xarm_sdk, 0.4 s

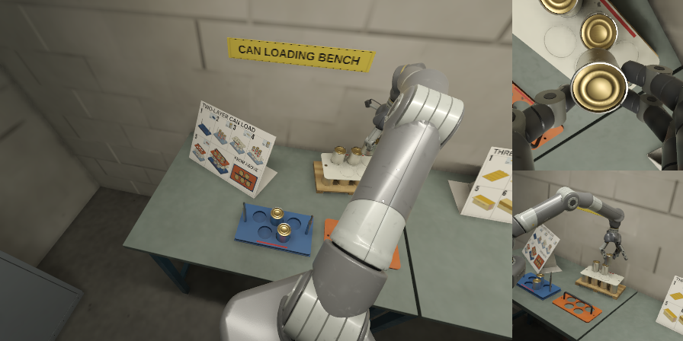R 563 -522 254, 3 -2 -100, 35 -94 3, 41, tips 0 -33 175, 30 31 178, 0 31 177, -30 105 172. Base. Camera 14 134 927, 62 -18 -76, -28 -96 0
arm.set_servo_cartesian([562.6, -522.2, 254.5, 178.3, -1.4, 20.5])
arm.set_gripper_position(227)
arm.move_thumb(0.0, -32.5, 174.9)
arm.move_index(30.3, 31.4, 177.7)
arm.move_middle(0.0, 31.5, 177.5)
arm.move_ring(-30.3, 104.7, 172.3)
base.move(0.0, 0.0, 0.0)

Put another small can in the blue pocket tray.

arm.set_servo_cartesian([536.4, -428.2, 240.5, 178.6, -1.4, 34.7])
arm.set_gripper_position(146)
arm.move_thumb(0.0, -11.0, 167.9)
arm.move_index(30.3, 13.9, 172.6)
arm.move_middle(0.0, 13.9, 172.5)
arm.move_ring(-30.3, 105.4, 171.8)
base.move(-0.1, 0.0, 0.0)
